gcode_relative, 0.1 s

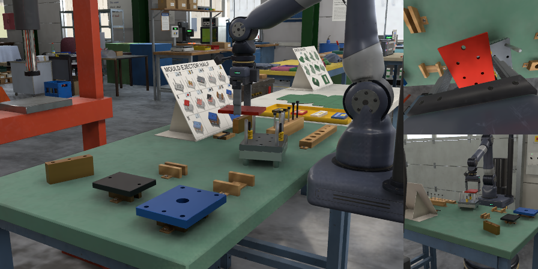R 406 32 1022, 0 1 -100, 19 -98 -1, 96. Base. Camera -176 1190 1252, 52 -82 -23, -85 -53 -1

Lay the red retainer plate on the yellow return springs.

G91 G1 X-12.1 Y-18.0 Z-6.2 A0.3 B0.0 C0.9 S84.7
